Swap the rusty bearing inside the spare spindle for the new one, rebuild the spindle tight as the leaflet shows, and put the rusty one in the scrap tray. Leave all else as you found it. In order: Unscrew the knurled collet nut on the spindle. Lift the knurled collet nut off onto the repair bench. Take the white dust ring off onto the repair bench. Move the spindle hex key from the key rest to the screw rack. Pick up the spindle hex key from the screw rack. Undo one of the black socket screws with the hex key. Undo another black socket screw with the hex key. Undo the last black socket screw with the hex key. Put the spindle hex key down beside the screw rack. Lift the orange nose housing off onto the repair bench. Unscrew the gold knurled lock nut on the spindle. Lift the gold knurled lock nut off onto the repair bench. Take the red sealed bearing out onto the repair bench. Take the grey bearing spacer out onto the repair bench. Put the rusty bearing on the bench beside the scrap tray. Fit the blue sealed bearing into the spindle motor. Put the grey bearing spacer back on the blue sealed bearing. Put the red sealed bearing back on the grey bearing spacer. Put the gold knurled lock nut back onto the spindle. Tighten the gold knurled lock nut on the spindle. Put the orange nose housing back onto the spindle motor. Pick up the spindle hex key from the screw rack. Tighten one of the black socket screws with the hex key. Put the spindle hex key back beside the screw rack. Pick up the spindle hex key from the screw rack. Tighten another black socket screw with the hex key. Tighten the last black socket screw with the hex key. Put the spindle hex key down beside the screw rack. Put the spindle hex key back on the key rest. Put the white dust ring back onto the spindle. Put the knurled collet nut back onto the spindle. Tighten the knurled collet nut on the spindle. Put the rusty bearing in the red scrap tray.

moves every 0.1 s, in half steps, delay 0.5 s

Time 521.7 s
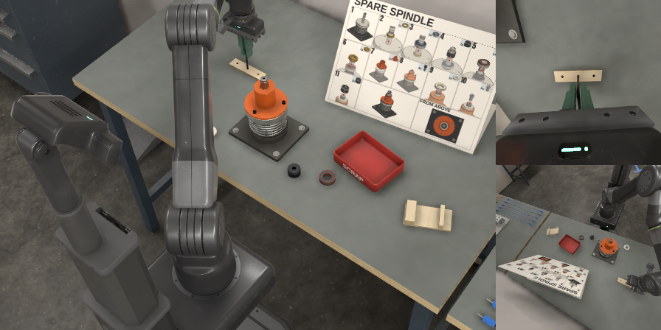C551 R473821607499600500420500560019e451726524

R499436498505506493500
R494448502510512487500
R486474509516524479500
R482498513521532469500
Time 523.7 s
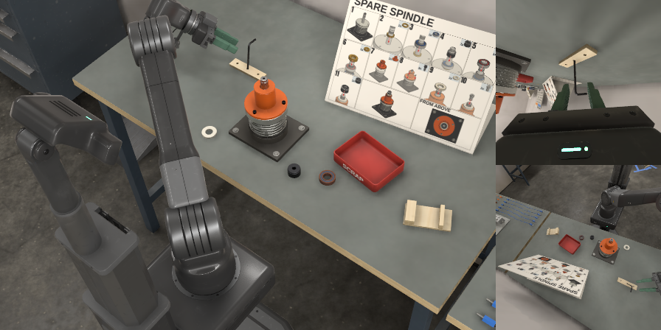C551 R466817611581558489500520598034e426745537

R516508491506502498486
R532518486510502497500
R535518486
R525512489503502500500
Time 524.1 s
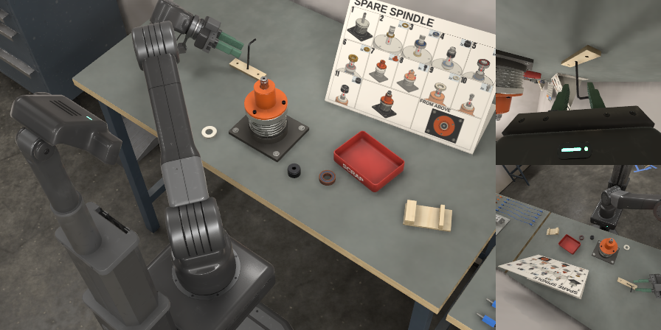C551 R469820609585548479512521597034e426751540

R513506494
hold
hold
hold
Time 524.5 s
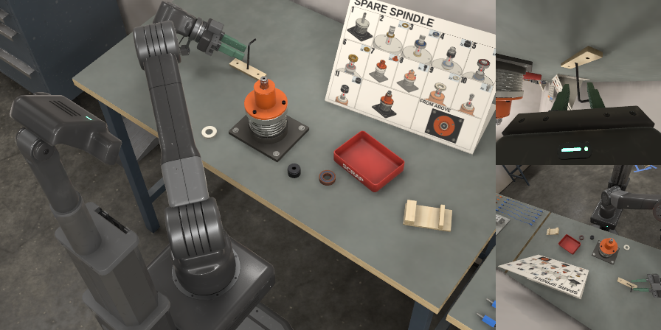C551 R472823608585548480513518598024e428750540

R500498497500500500480
hold
hold
hold
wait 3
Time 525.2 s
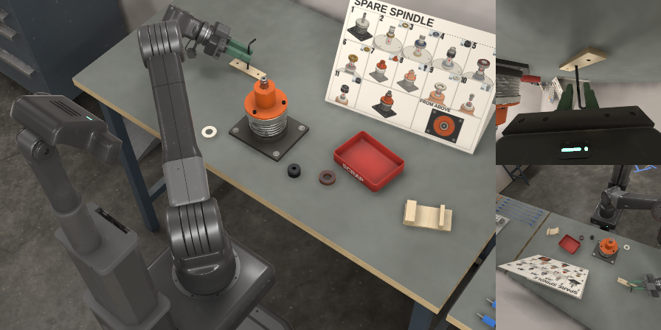C551 R476825607585548479514517598020e430750541

hold
R503482500501496502500
R508456504503492503500
R515430503505484506500
R526414496506474510500
R538410483506464516500
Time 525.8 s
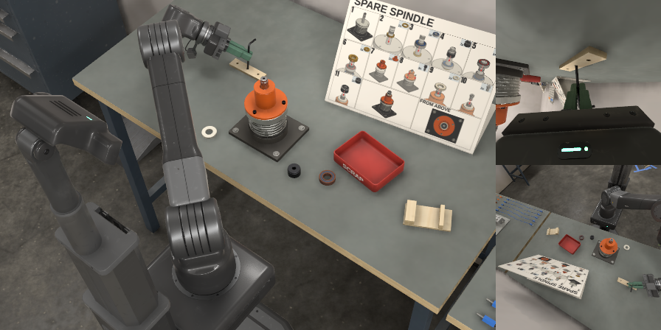C551 R476825607585548479514517598004e430750541

R553416466507458520500
R561428448507452523500
R568442432504446526500
R569458421500442528500
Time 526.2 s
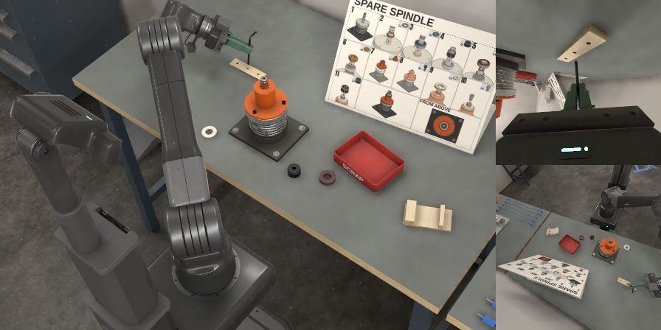C551 R478817608585550486507516598004e431743537

R567470415497438531500
R558480420496442529500
R545486436495454522500
R535492449494462515500
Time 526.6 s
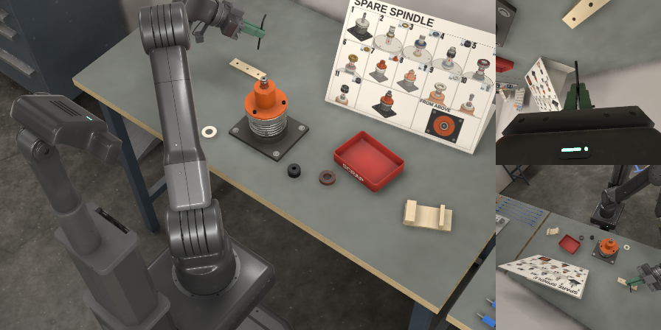C551 R488799602577562513475510596004e440718515

R532496452493466514500
R533498449492466515500
R531498447490464516500
R531500447489462515500
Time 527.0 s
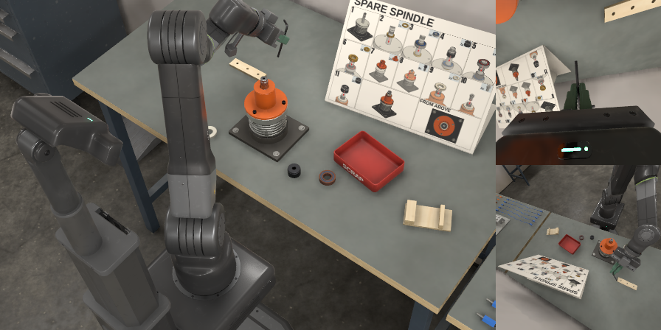C551 R502793585550576541435501576004e451701486

R530502449489462515500
R535504436484456516500
R548506415479442518500
R560510394473430520500
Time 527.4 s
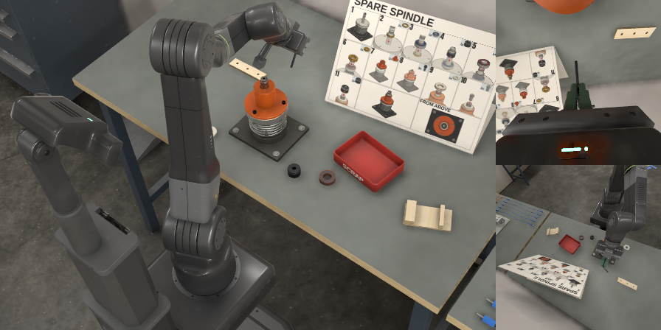C551 R509792575531582548419496559004e455698475

R566514386470424520500
R568518382466424516500
R570520381464426510500
R571522380463426505500
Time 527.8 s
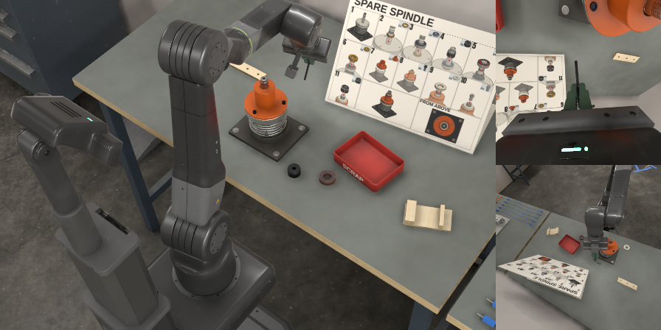C551 R516792564508588547407490535004e461698472

R574526377462426501500
R577528380462428495500
R578530382465432490500
R579534383468434487500
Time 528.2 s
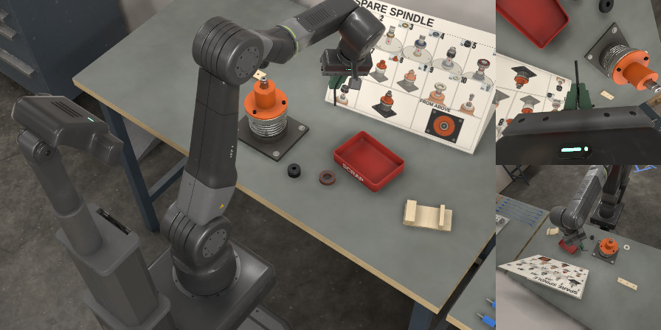C551 R531795539474594521404478482004e476702478

R582538386469436485500
R581542392472438482500
R580548396476442481500
R573554407479446481500
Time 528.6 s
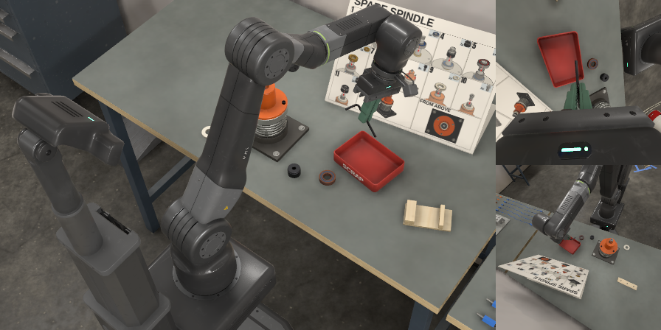C551 R547800514472594481425466443004e489709483

R563562423485454482500
R546562446490464485500
R525554471494476490500
R508540491496486493500
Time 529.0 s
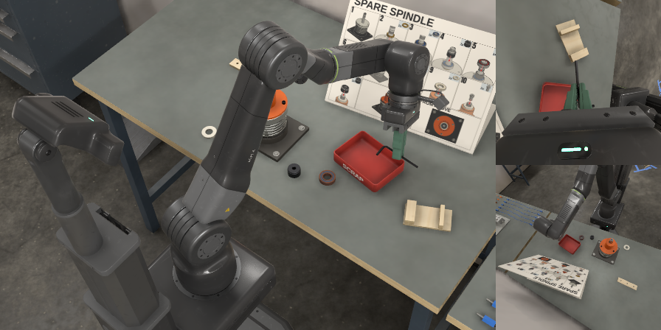C551 R565808490496589454454457422004e494712482

R500518500
hold
R498498501500500500500
hold
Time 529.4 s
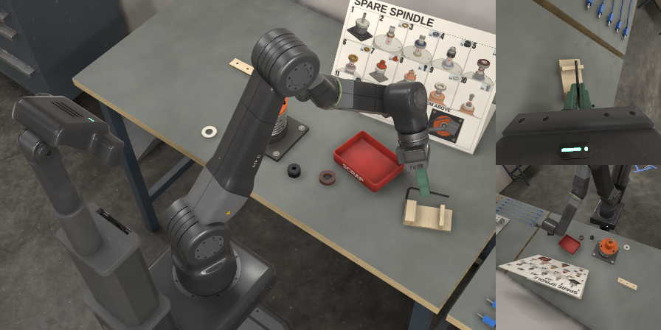C551 R578821473521582447475452416004e500714480

hold
hold
hold
R496498501
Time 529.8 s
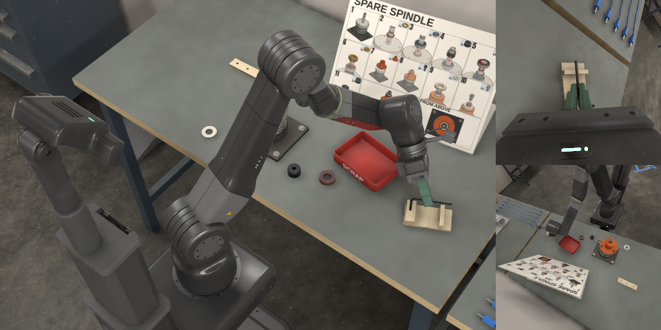C551 R580826472527580447479451415004e502716480

hold
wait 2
R497514500
R497530500
R497530500
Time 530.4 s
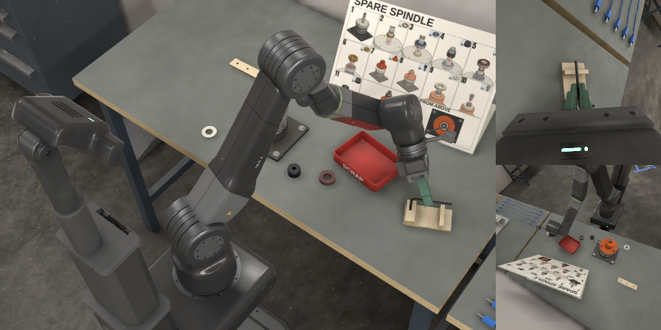C551 R580826472527580447479451415004e503716480

R497516500
R497506500
hold
hold
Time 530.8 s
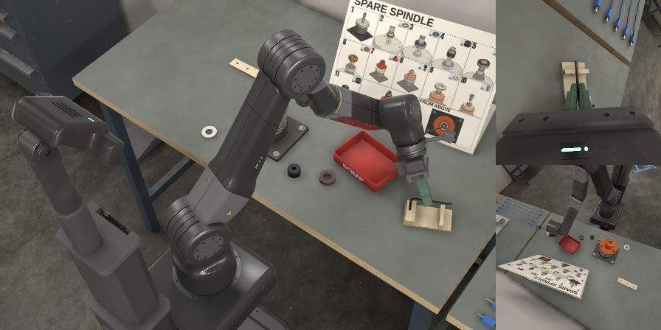C551 R579827472527580447479451415004e503716481

hold
R499498498500500500515
R499498498500500500508
hold
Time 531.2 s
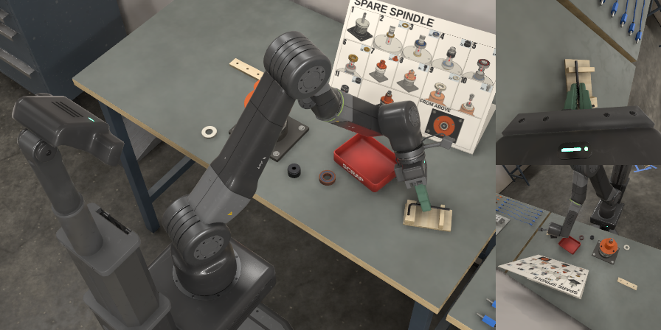C551 R579832472527580447479451415004e505718482

hold
hold
hold
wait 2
R495492504
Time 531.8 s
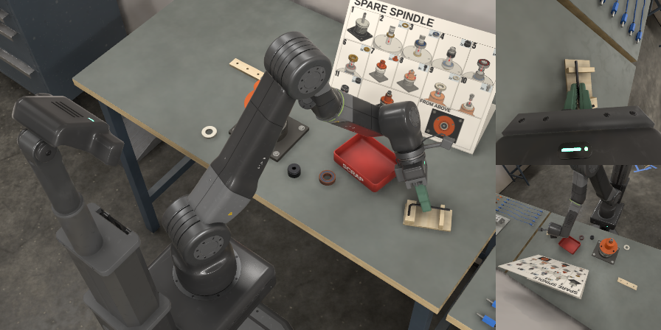C551 R579832472527580447479451415004e505718482

R492480512
R489472517
R489474517
R492480512
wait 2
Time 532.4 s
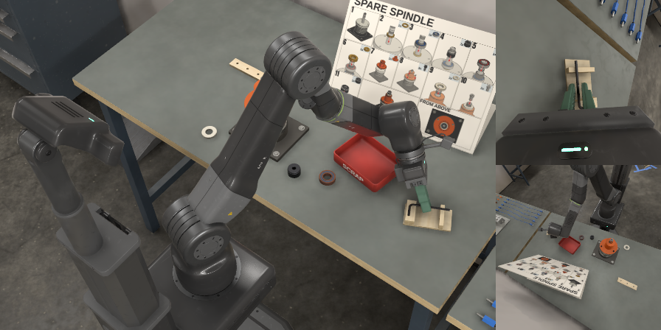C551 R579832472527580447479451415012e505718482

hold
hold
R471488509503506500540
R442478518504514502540
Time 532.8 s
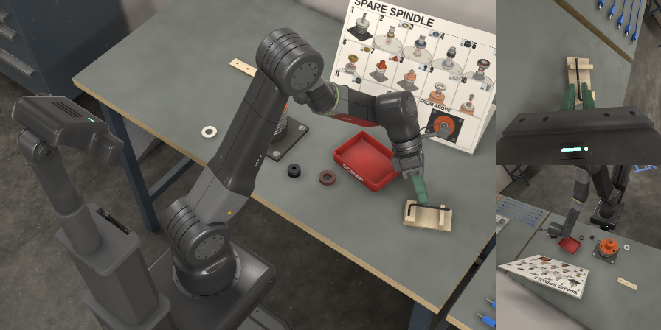C551 R578827476527580447479451415012e501716482

R411466528507524502540
R391460535510534502540
R379456539511540504540
R379458542513544502529
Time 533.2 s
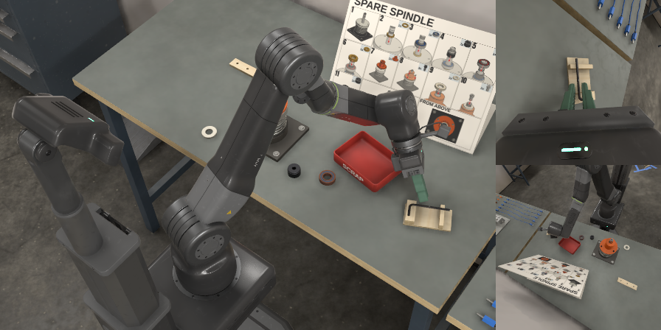C551 R577827476526581447479451415012e501716482

R378460545514548501500
R378462548514550501500
R378462551516552500500
R379464555517554499500
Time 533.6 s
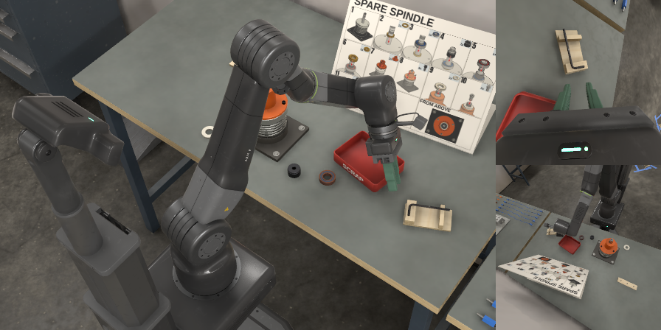C551 R557819482515584448463456418040e491710482

R380466557517556499500
R382468558516558497500
R384470561516558494500
R385472566515558493500
